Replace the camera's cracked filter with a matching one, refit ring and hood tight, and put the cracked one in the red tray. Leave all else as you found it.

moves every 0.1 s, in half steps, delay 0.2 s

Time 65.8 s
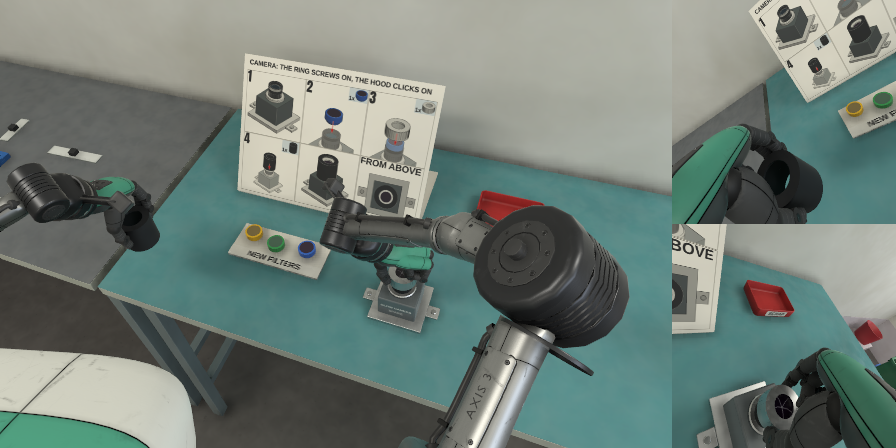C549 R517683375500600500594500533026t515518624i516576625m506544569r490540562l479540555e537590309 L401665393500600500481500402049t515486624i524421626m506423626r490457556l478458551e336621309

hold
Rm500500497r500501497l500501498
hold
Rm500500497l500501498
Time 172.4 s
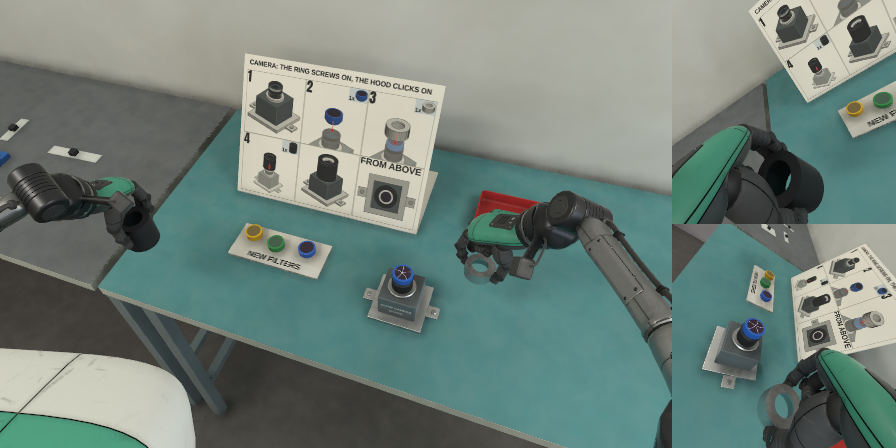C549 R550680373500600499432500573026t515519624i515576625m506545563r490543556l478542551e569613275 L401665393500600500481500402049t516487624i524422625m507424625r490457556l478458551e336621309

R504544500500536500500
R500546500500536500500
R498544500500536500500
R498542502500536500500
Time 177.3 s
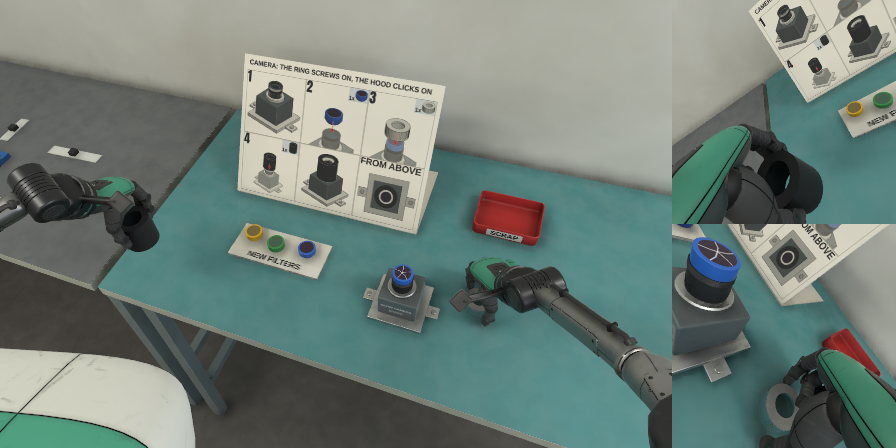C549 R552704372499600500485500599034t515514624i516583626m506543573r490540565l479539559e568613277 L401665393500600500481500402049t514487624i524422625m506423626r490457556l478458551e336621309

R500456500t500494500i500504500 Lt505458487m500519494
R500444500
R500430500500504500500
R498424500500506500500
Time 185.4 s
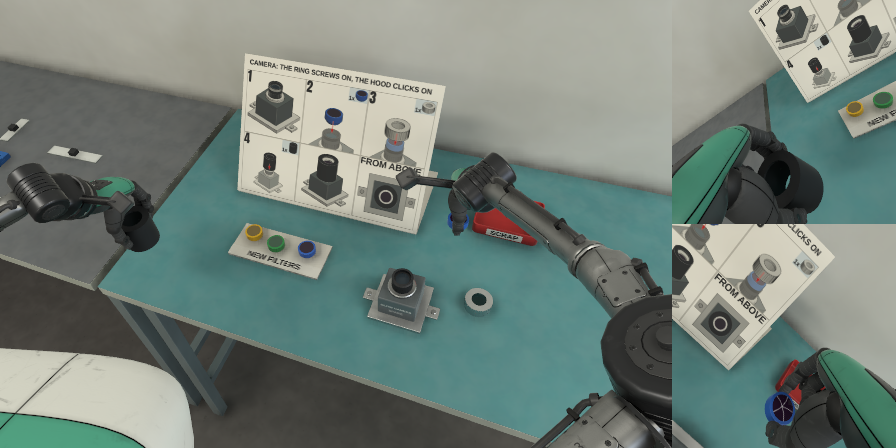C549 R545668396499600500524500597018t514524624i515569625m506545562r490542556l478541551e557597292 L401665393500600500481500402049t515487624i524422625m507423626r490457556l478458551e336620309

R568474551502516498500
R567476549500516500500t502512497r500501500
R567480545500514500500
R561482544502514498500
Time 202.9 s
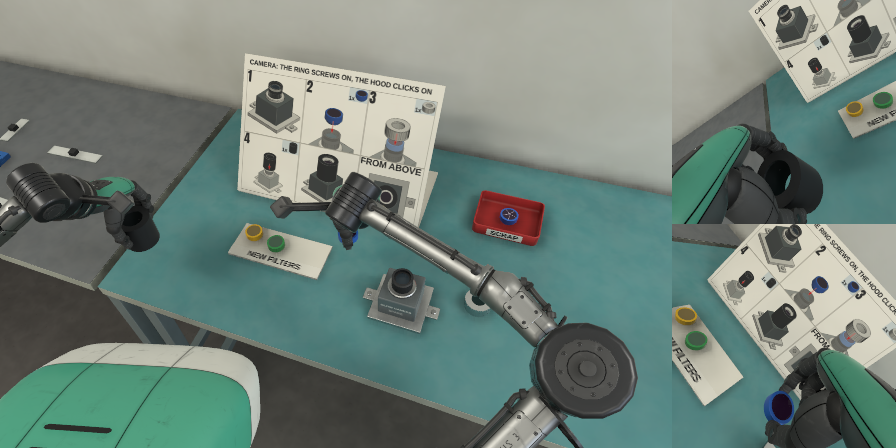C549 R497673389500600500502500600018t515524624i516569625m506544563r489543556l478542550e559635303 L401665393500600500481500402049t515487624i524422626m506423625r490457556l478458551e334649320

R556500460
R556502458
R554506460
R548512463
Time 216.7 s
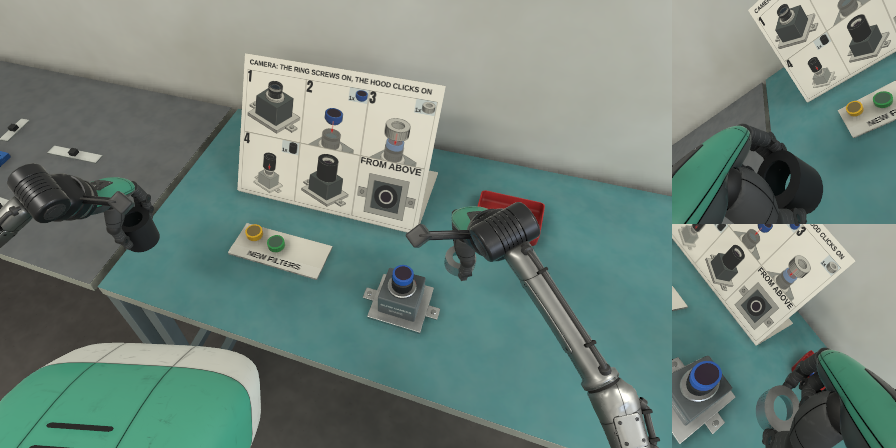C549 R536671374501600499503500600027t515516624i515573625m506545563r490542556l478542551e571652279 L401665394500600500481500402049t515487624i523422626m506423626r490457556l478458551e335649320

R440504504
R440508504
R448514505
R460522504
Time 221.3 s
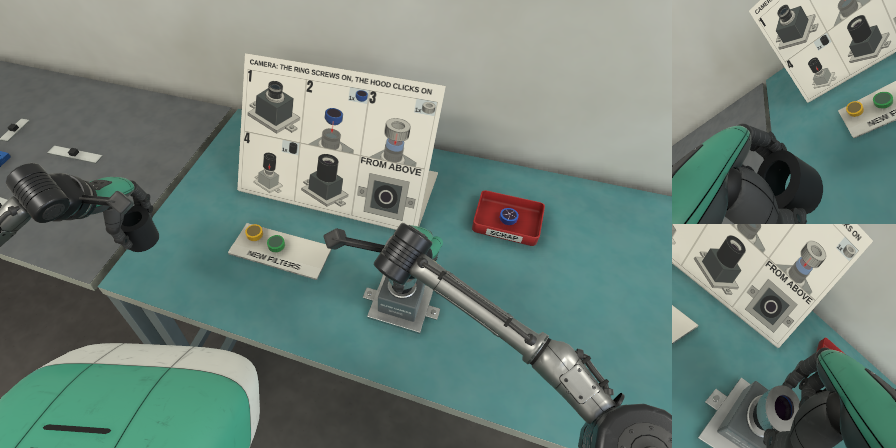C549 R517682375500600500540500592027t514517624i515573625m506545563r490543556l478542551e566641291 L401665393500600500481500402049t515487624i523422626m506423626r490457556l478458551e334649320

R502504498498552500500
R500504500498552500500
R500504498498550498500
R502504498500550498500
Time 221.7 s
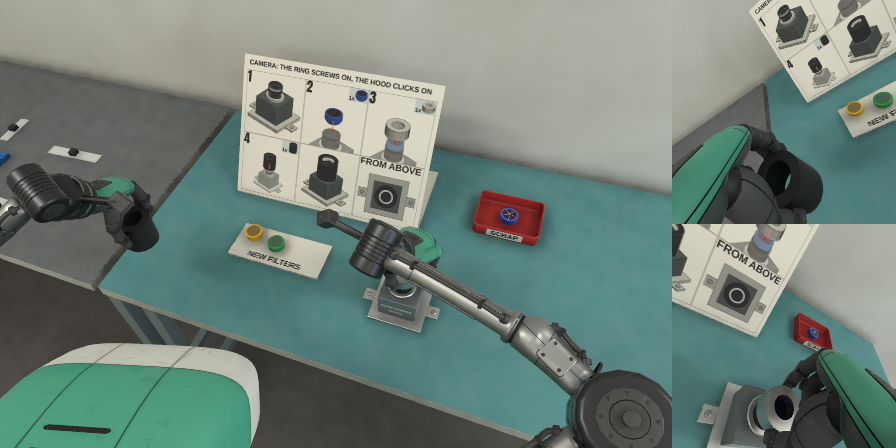C549 R517683375499600500569500572027t514517624i515573625m506545563r490543556l478542551e561635298 L401665393500600500481500402049t515487624i523422626m506423626r490457556l478458551e335649320

R502504498500550500500
R502504498498552500500t503523495
R502504498498552500500
R500504498498552500500
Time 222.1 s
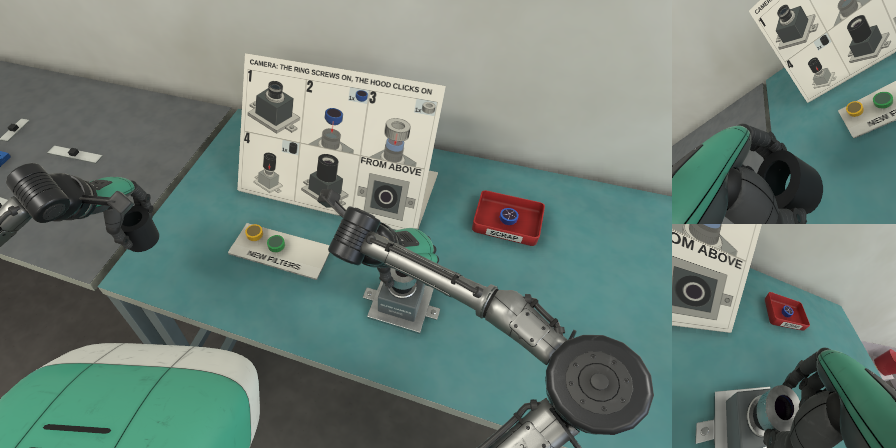C549 R517683375499600501590500544027t514517624i515573625m506545563r490543556l478542551e555630304 L401665393500600500481500402049t515487624i523422626m506423626r490457556l478458551e335649320

R500504498500550500500
R500504498498550500500
R500504498498552500500
R500504498498546500500
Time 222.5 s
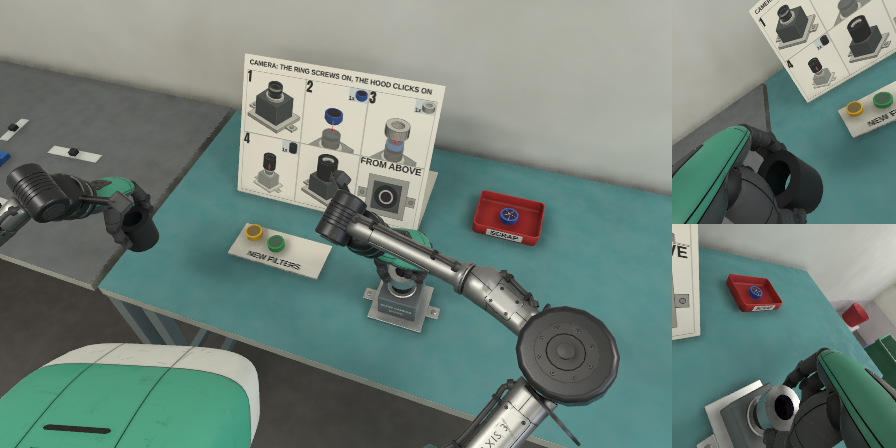C549 R517683375500600501599500511027t514517624i515573625m506545563r490543556l478542551e549627310 L401665393500600500481500402049t515487624i523422626m506423626r490457556l478458551e335649320

R500504498500536500500
R500504498500522500500
hold
hold
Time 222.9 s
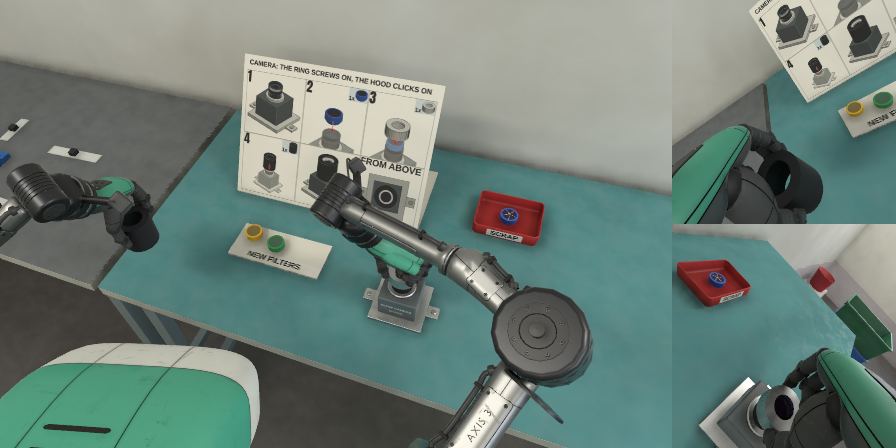C549 R517683375500600501598500483027t515517624i515573625m506545563r490543556l478542551e545626314 L401665393500600500481500402049t515487624i523422626m506423626r490457556l478458551e335649320

R500500500500500500500
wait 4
R500500500
Rt503523495
hold
hold
Rt502515498i501485497
Rt500503500i500496500
Rt500499500i500501500
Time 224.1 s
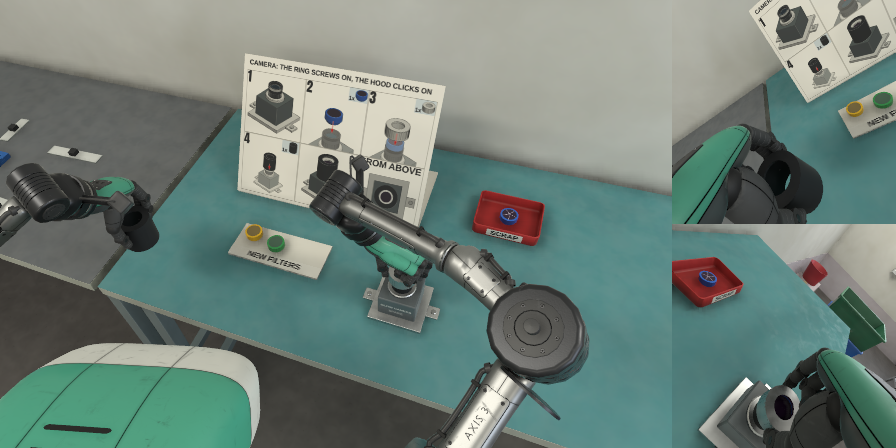C549 R517682375500600501598500481027t515517624i515573625m506545563r490543556l478542551e545626314 L401665393500600500481500402049t515487624i523422626m506423626r490457556l478458551e334649320

Rt500499500i501501500
Rt500498500i500502500
Rt500498500i500502500
Rt500494500i500508500m500499503r500499502l500499501
Rt500492500i500510500m500500506r500497503l500500503
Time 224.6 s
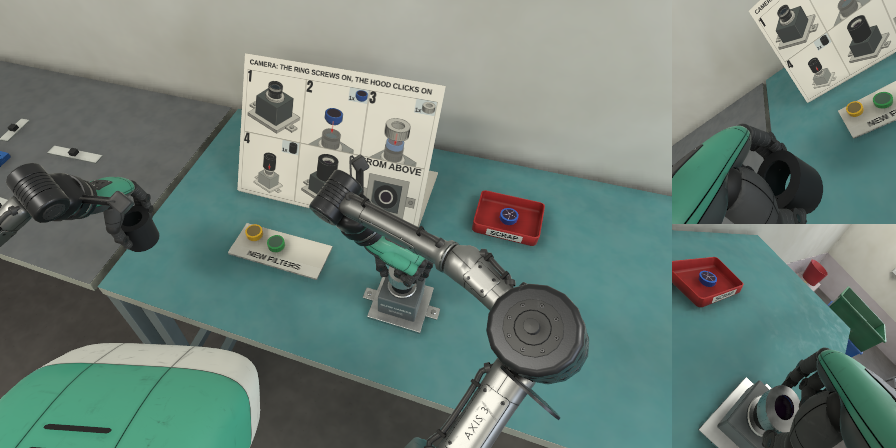C549 R517683375500600501598500480032t514514624i515576626m506545563r490543556l478542551e545626314 L401665393500600500481500402049t515487624i523422626m506423626r490457556l478458551e334649320

Rt500494500m500498507r500498506l501498505
Rt501497500m500500506r500499504l500499503
Rm500500505r500500503l501498504
Rr500500502
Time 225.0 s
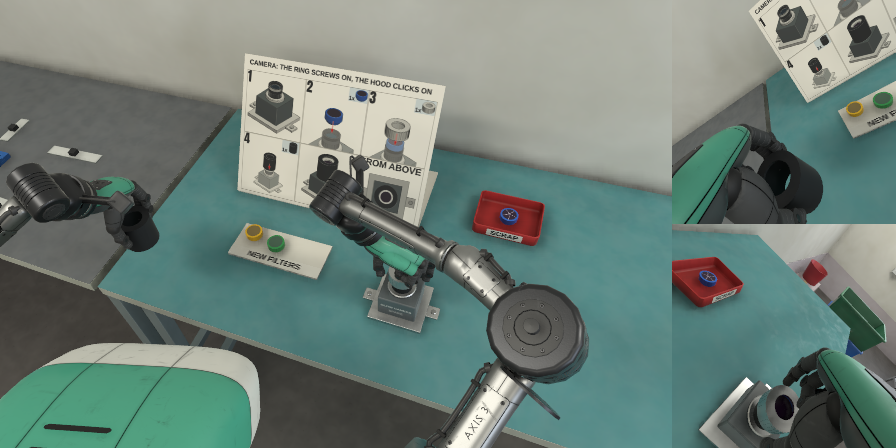C549 R517683375500600501598500480042t514507624i515586626m506543570r490540561l478540556e545626314 L401665393500600500481500402049t515487624i523422626m506423626r490457556l478458551e334649320

R500500498500496500500m500500502r500500502l501499503
R500502498498482500500m500500501r500500502l500500502e501484488
R502504498498464500500r500500502
R500500498500442500500r500500502
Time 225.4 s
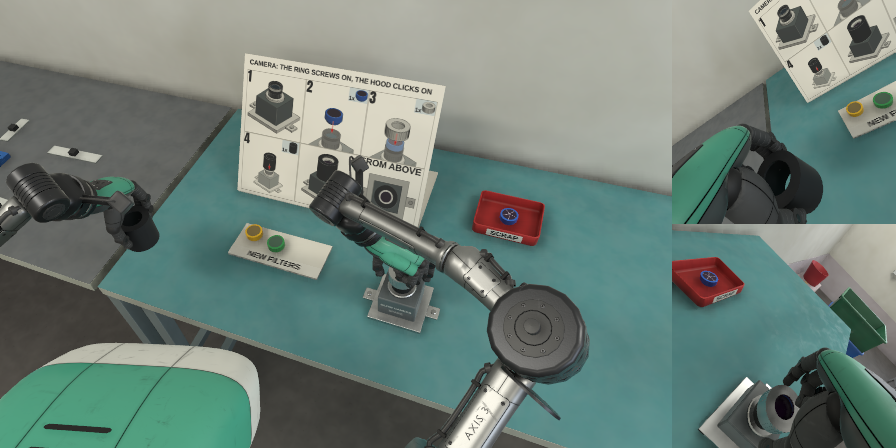C549 R517683375500600500599500485043t515506624i515586626m506543574r490540564l479539559e545625314 L401665393500600500481500402049t515487624i523422626m506423626r490457556l478458551e334649320

R500502498500426500500
R500498500500420500500
R500498500500420500500
R500498498500420500500
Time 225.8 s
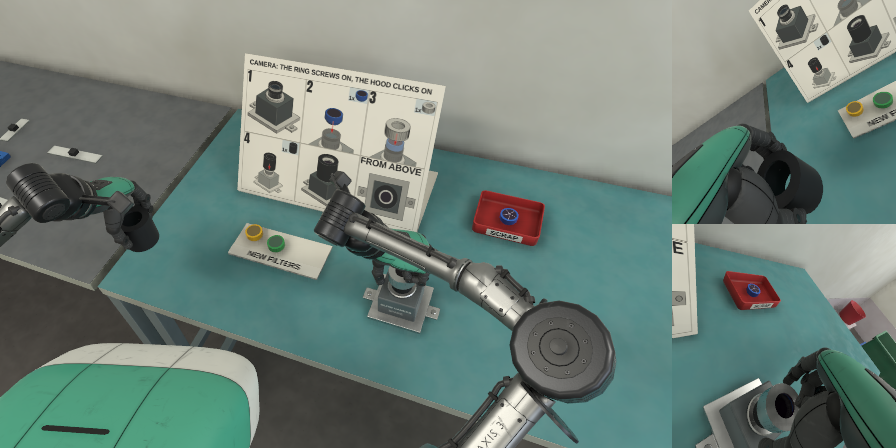C549 R517683375500600500595500531043t515506624i515586626m506543574r490540566l479539559e552625306 L401665393500600500481500402049t515487624i523422626m506423626r490457556l478458551e334649320

R500500498500418500500
R500500498500418502500
R500500498502420502500
R500500498502420500500e543568445
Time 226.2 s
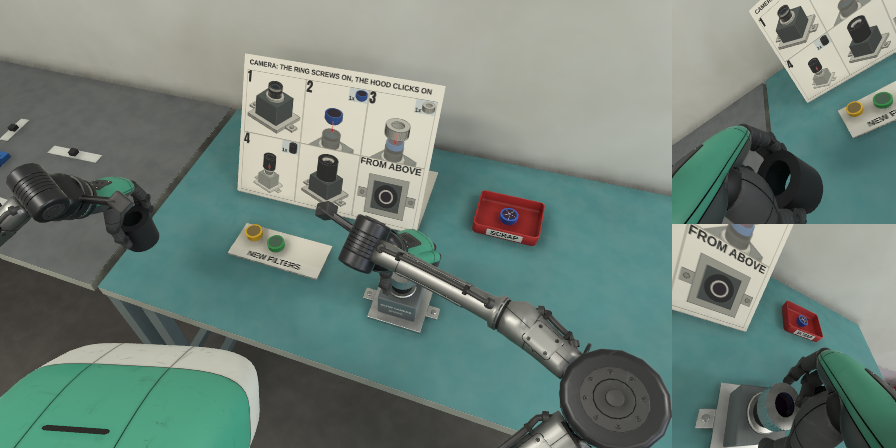C549 R517683375500600499564501577043t515506624i515586626m506543574r490540566l479539559e562633294 L401665393500600500481500402049t515487624i523422626m506423626r490457556l478458551e334649320

R500500500500420500500
R502500500500418500500
R502498502500418502500
R502498500500418502500
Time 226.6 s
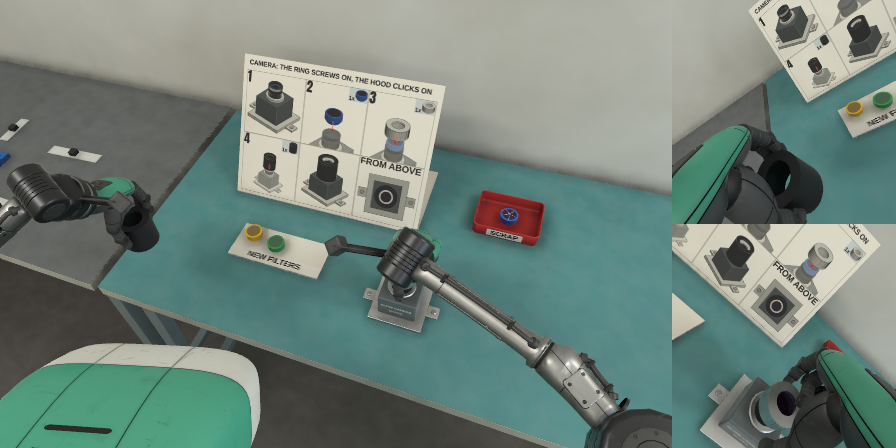C549 R517683375500600499513500599043t515506624i515586626m506543574r490540566l479539559e569645285 L401665393500600500481500402049t515487624i523422626m506423626r490457556l478458551e334649320

R500498500500420500500
R500500500500420500500
R500500500500418500500
R502500500500418502500
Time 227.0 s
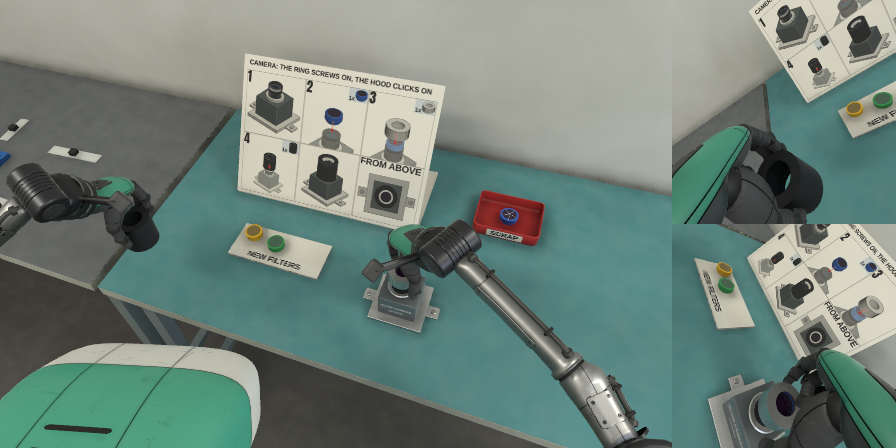C549 R517683375501600499458501591043t515506624i515586626m506543574r490540566l479539559e570649282 L401665393500600500481500402049t515487624i523422626m506423626r490457556l478458551e334649320

R500498500500418502500
R500500500500418500500e488482539
R500500500500418500500
R500500498500418500500
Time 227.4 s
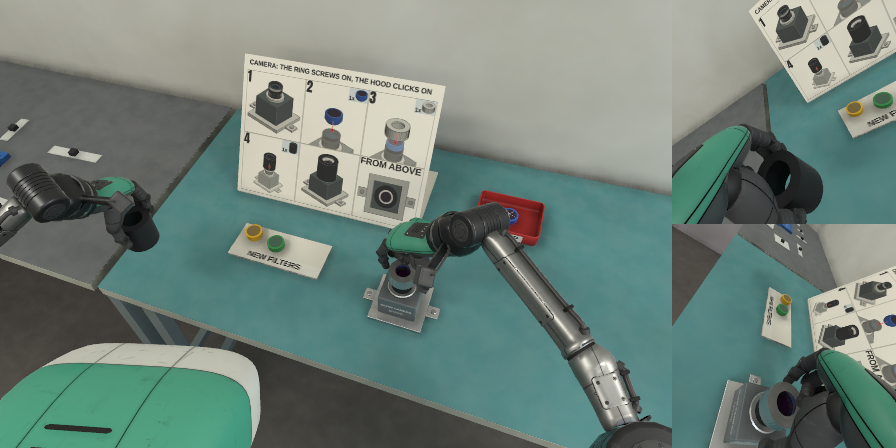C549 R517683375500600500416500554043t515506624i515586626m506543574r490540566l479539559e568646287 L401665393500600500481500402049t515487624i523422626m506423626r490457556l478458551e335649320

R500500500500418500500
R500500500500418500500
R500500498500424500500e468490562
R498500498500438500500
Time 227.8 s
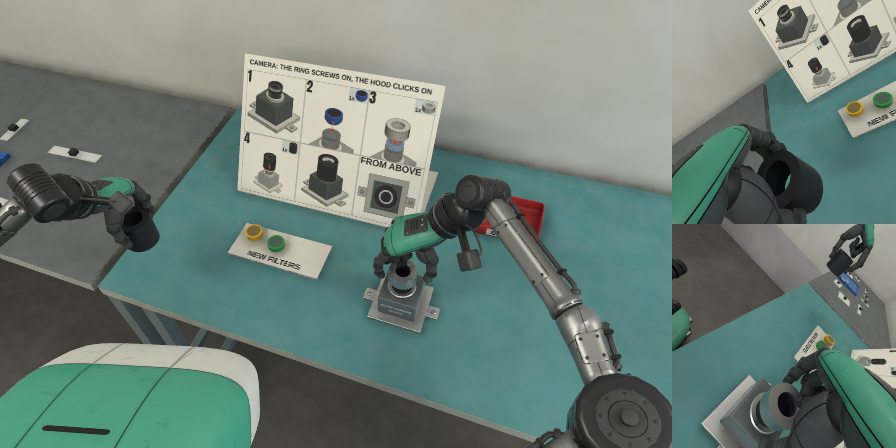C549 R517683375500600500400500501043t515506624i515586626m506543574r490540566l479539559e563642299 L401665393500600500481500402049t515487624i523422626m506423626r490457556l478458551e334649320

R498500498500456500500
R500498500500476500500
hold
hold
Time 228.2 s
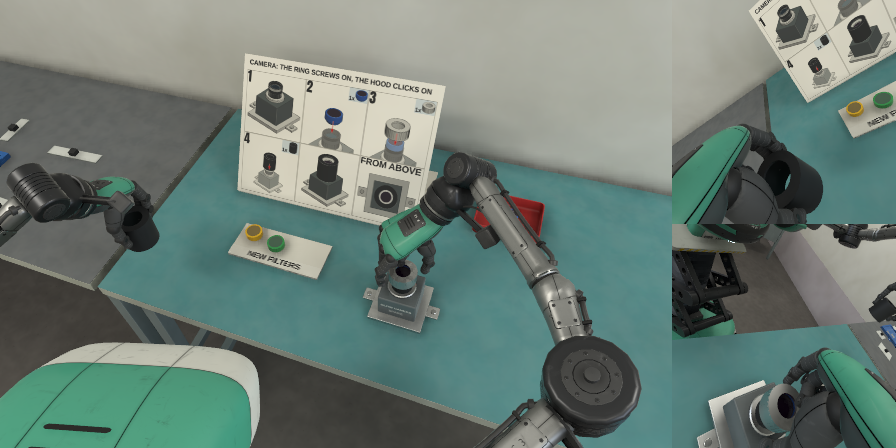C549 R517683375500600500405500468043t515506624i515586626m506543574r490540566l479539559e559641306 L401665393500600500481500402049t515487624i523422626m506423626r490457556l478458551e334649320

hold
Rt499504500i500497500
Rt499505500i500496500
Rt500505500i500496500
Rt500504500i500496500
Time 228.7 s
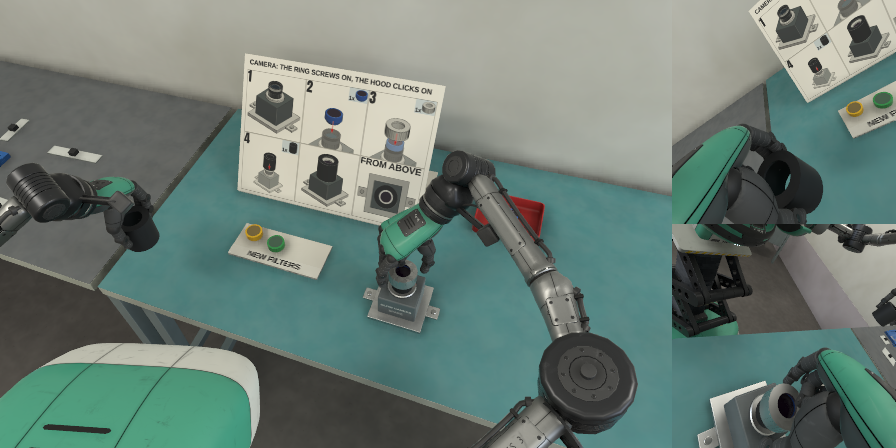C549 R517683375500600500405500468039t515509624i515584626m506543574r490540566l479539559e559641306 L401665393500600500481500402049t515487624i523422626m506423626r490457556l478458551e334649320

Rt500504500i500495500
Ri500495500
Rt500503500i500495500
Rt500504500i500494500
Ri500499500
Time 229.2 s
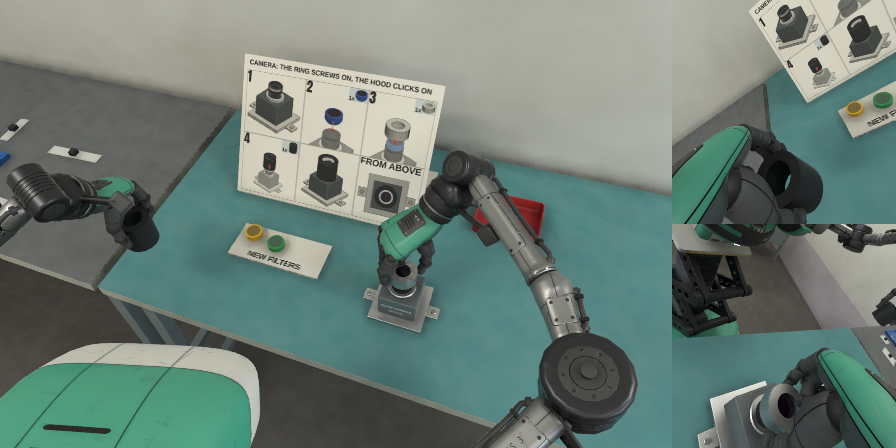C549 R517683375500600500405500468030t515515624i515577626m506543574r490540566l479539559e559641306 L401665393500600500481500402049t515487624i523422626m506423626r490457556l478458551e334649320

Rt500504500
Rt501504500i501493499
Rt501512498i502484497m500500498r500501498l500500498
Rt502519496i503477495m500500497r500500497l501500497
Rt502520495i503476494m500500497
Rt502521495m500500497r500500497l501501497
Ri502476494m500500497r500500497
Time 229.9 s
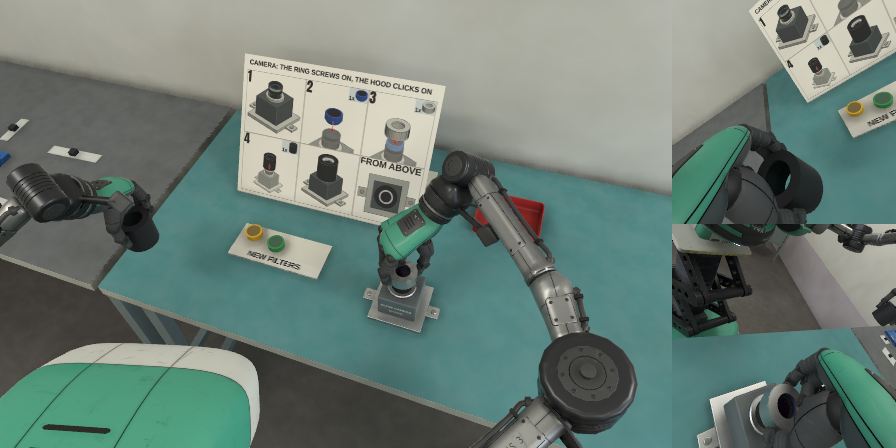C549 R517683375500600500405500468026t515518624i515575625m506544571r490540563l479539557e559641306 L401665393500600500481500402049t515487624i523422626m506423626r490457556l478458551e334649320

R500500498500510500500m500500497l500500498
R500502498500524500500m500500497r500500497l500500498
R502502500500542500500
R502504500500556500500m500500497r500501497l500501498
R502504500500566500500
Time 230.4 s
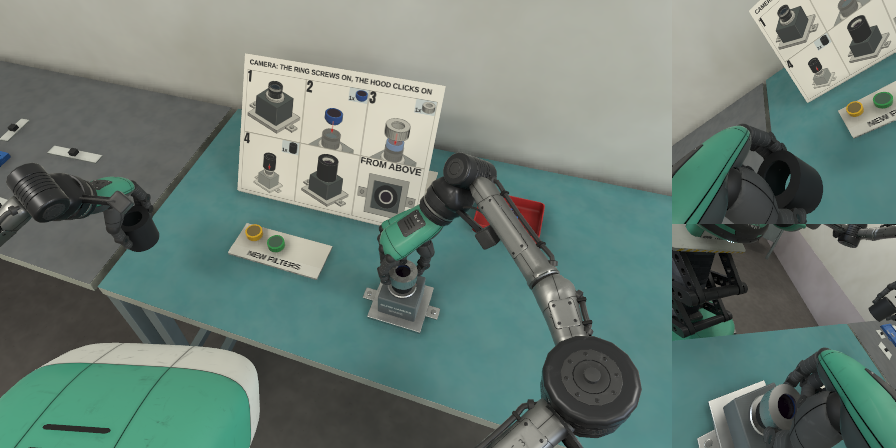C549 R517683374500600500402500478026t515518624i514574625m506544567r490540560l479540554e561641303 L401665393500600500481500402049t515487624i523422626m506423626r490457556l478458551e334649320

R502504500500570500500
R502504500500570500500m500501498r499501499l500501499
R502504500500568500500
R502502500500568500500
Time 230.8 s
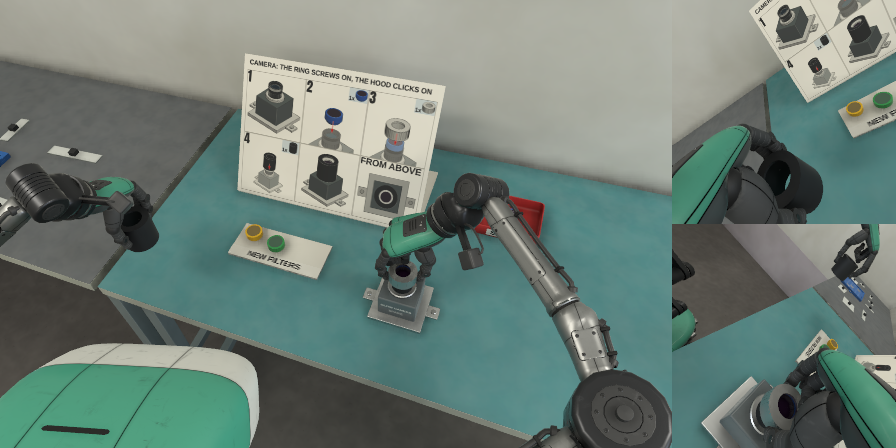C549 R517684375500600499403500522026t515518624i514575625m506544565r490541557l479541552e566644293 L401665393500600500481500402049t515487624i523422626m506423626r490457556l478458551e334649320

R502504500500570500500t501521496r500501499l500501499
R502504498500570498500
R504504498500570498500
R504504498500570500500
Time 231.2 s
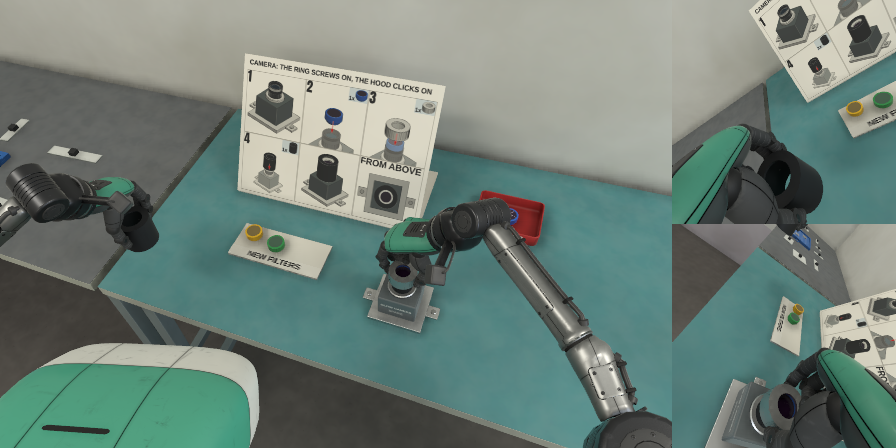C549 R516684375500600500424500564026t515518624i514575625m506545563r490542556l478542551e569648284 L401665393500600500481500402049t515487624i523422626m506423626r490457556l478458551e334649320

R504504498500570500500
R504504498500570498500
R504504498500570498500
R502504498500570498500
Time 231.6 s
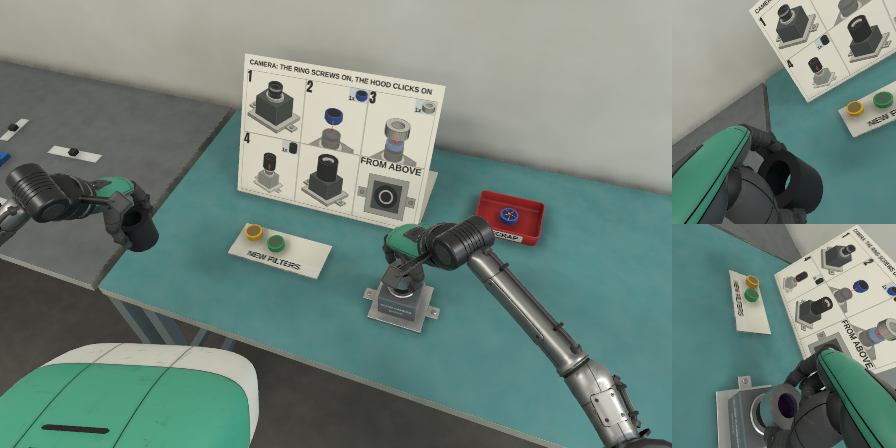C549 R516684375499600500462500592026t514519624i514575625m506545563r490542556l478542551e570650281 L401665393500600500481500402049t515487624i523422626m506423626r490457556l478458551e334649320

R504504498500570498500
R504504498498568498500
R502504498498570500500
R502504498498570500500
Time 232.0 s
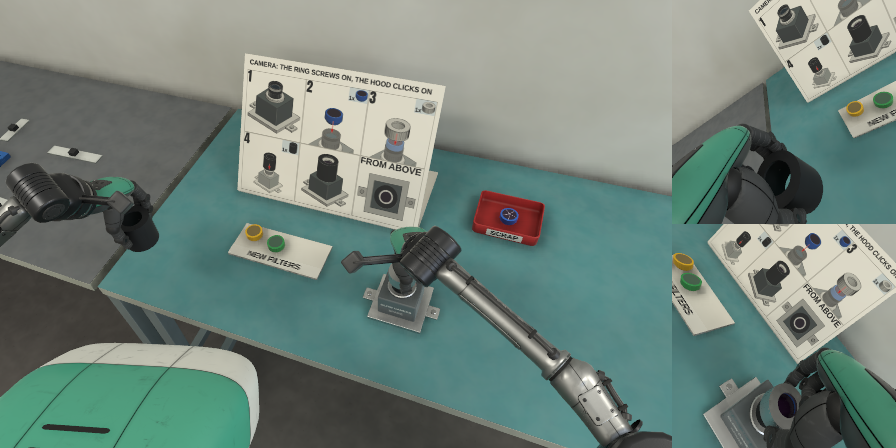C549 R517684375500600501508499600026t515519624i515575625m506545563r490542556l478542551e569644284 L401665393500600500481500402049t515487624i523422626m506423626r490457556l478458551e335649320

R504504496500570498500
R504504496498570498500
R502504496498570498500
R502504496498570498500
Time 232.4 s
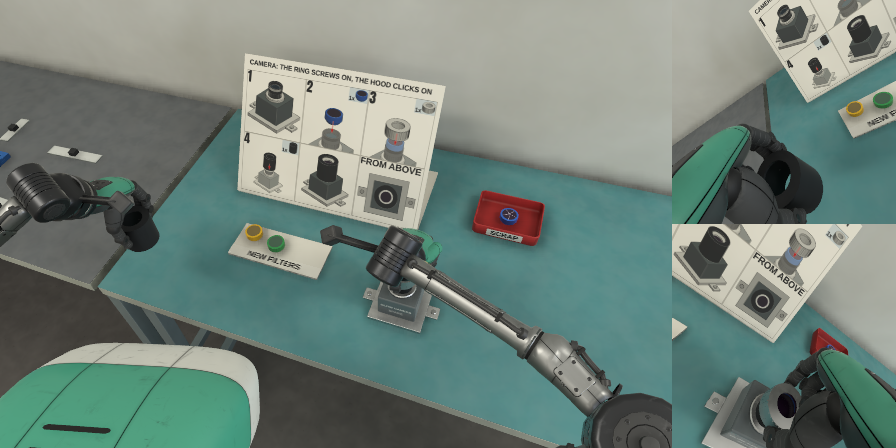C549 R517684375499600501553500585026t516519624i515575625m506545563r490542556l478542551e563633292 L401665393500600500481500402049t515487624i523422626m506423626r490457556l478458551e335649320

R502504496498570498500
R502504496498570498500
R502504496498570500500
R502504496498570500500t499520495r500501500
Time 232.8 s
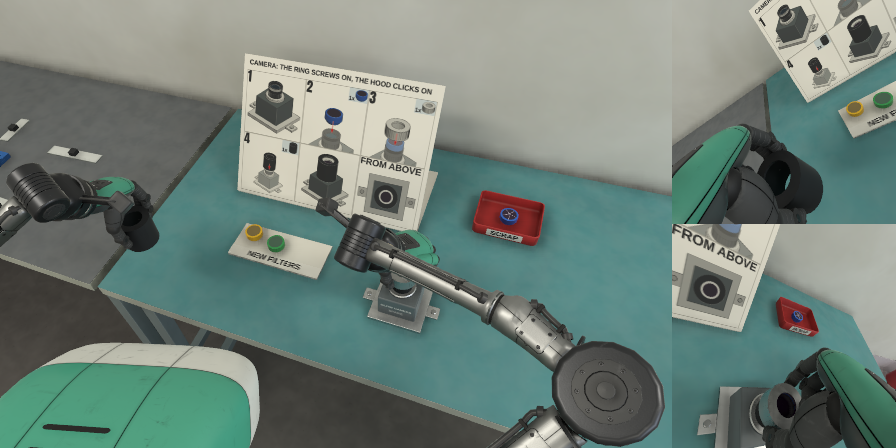C549 R517684375499600501586500551026t516519624i515575625m506545563r490542556l478542551e554624302 L401665393500600500481500402049t515487624i523422626m506423626r490457556l478458551e335649320

R502504496498570500500
R502504496498560498500
R500504496498546498500
R500504496498528500500
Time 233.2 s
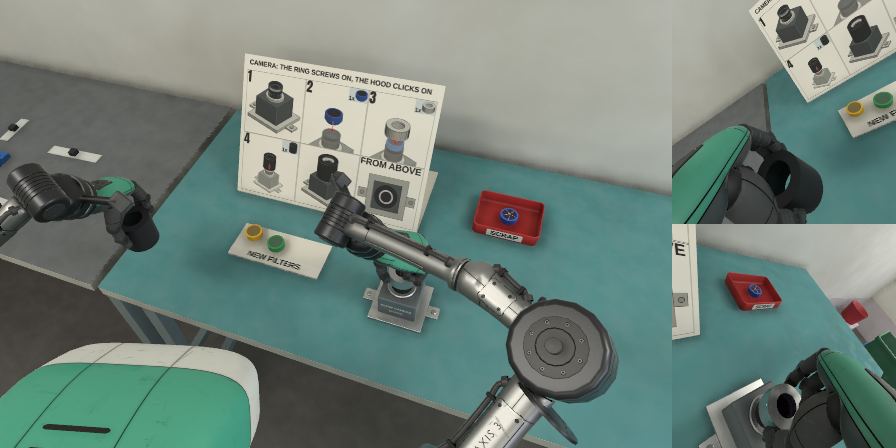C549 R517684375500600501600500506026t516518624i515574625m506545563r490543556l478542551e545621310 L401665393500600500481500402049t515487624i523422626m506423626r490457556l478458551e335649320

hold
R500504496498504500500
hold
hold
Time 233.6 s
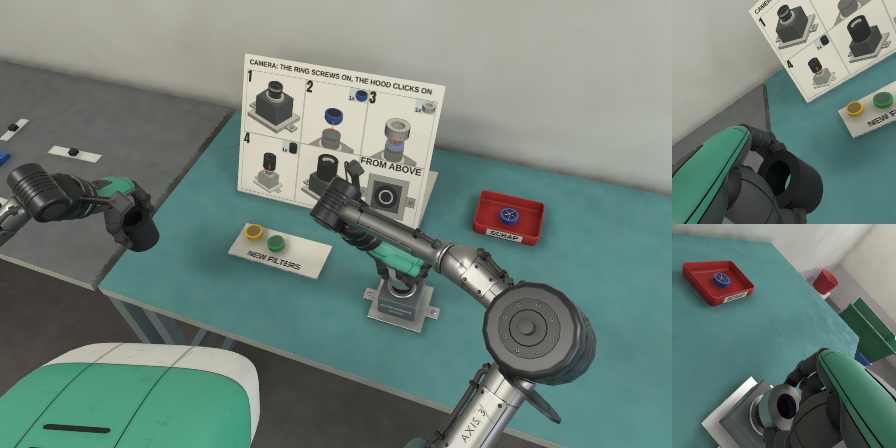C549 R517684375500600501599500489027t515518624i515574625m506545563r490543556l478542551e543620312 L401665393500600500481500402049t515487624i523422626m506423626r490457556l478458551e335649320

R500498500500500500500t499514498i502485497
Rt500503500i501496500
R500500498t500499500i500501500
Rt501499500i500501500
Rt500499500i500502500
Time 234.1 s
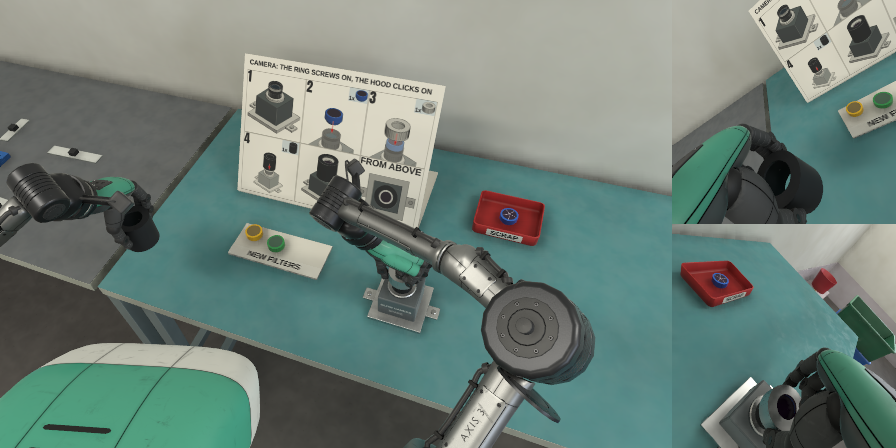C549 R517683375500600501599500489029t515516624i515575626m506545563r490543556l478542551e543620312 L401665393500600500481500402049t515487624i523422626m506423626r490457556l478458551e334649320

Rt500498500i500502500
Rt500494500i500507500m500499503r500499502l500499501
Rt500491500i500510500m500500506r500500504l501497503
Rt500493500m500500506r500499504l500498504
Rt500497500m500500506l501498506
